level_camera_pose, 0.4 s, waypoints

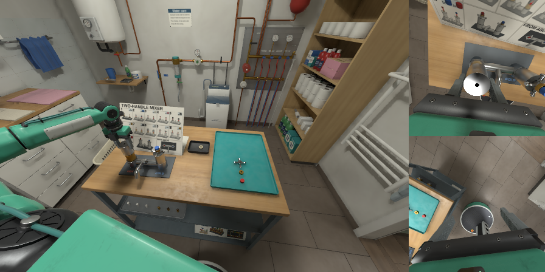R 522 340 113, 0 100 0, 57 0 -82, 110. L -414 503 508, 0 100 0, 100 0 -8, 54. Base. Camera 1482, 0 65 76, 100 0 0
R631585278500600500557500418110 L396626377500600500600500492054 B500500500

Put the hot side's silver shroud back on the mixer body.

L396627377500600500600500492049
